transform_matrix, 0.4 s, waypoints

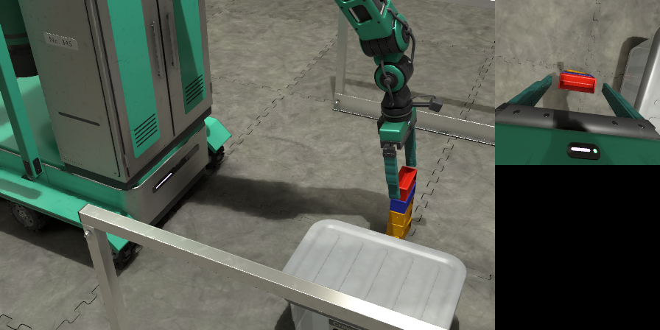R 888 162 190, 18 0 -98, 0 -100 0, 128. Camera 1137 -1006 1078, -40 70 -59, 88 47 -5
matrix: 0.984 0.002 0.178 0.888 0.002 -1.000 0.003 0.162 0.178 -0.003 -0.984 0.190; gripper: 0.128

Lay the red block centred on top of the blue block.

matrix: 0.984 0.002 0.178 0.877 0.001 -1.000 0.004 0.161 0.178 -0.004 -0.984 0.255; gripper: 0.127
